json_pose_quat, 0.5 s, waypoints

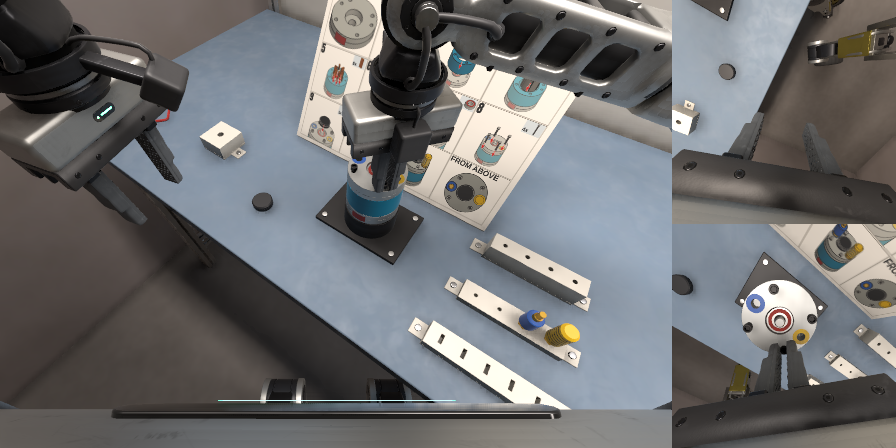R 373 -65 145, 0 0 -100, 25 -97 0, 9. L 313 199 195, 0 0 -100, -93 36 0, 50. Base. Head 0 57. Camera 110 0 447, 54 0 -84, 0 -100 0
{"right": {"position": [0.373, -0.065, 0.145], "rotation": [0.000, -0.992, -0.125, -0.001], "gripper": 0.009}, "left": {"position": [0.313, 0.199, 0.195], "rotation": [0.001, 0.565, -0.825, 0.000], "gripper": 0.050}, "base": [0.000, 0.000, 0.000], "head": [0.000, 1.000]}

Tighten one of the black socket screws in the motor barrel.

{"right": {"rotation": [0.000, -0.963, 0.269, -0.001], "gripper": 0.006}, "head": [0.000, 0.998]}
